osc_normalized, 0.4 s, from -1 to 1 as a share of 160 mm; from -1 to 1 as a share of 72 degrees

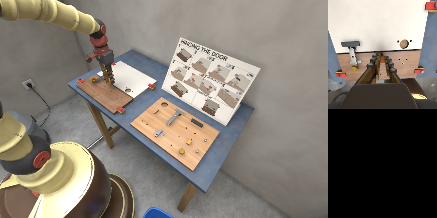R 504 185 60, 0 -2 -100, 0 -100 2, 15. Base. Camera 127 -486 642, 52 40 -76, 63 -78 2

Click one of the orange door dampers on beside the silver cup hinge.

[0.016, 0.496, -0.022, 0.000, 0.000, 0.000, 1.00, 0.000, 0.000, 0.000]
